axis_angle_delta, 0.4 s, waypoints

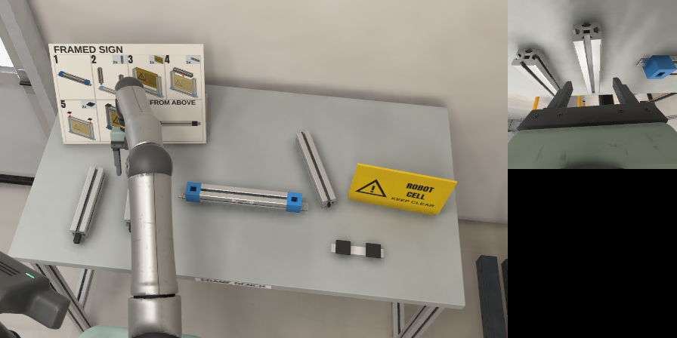R 577 183 75, -57 -7 -82, 12 -99 0, 77. Camera -267 -197 1475, 54 4 -84, 10 -99 2

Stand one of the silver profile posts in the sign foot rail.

position: -3.9 -0.1 -5.4; rotation: 0.14 0.46 -0.88 1.1
